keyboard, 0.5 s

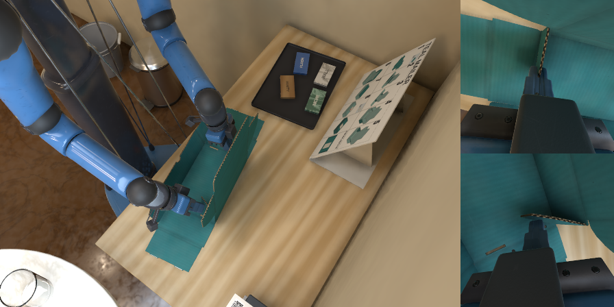R -140 1066 387, 56 82 9, 73 -43 -53, 0. L -53 1056 589, 19 98 -8, -39 0 -92, 2. Base. Camera 1912, -4 88 47, 100 4 0

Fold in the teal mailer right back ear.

R> d21 r1 w16 k10 e1 j1 L> x2
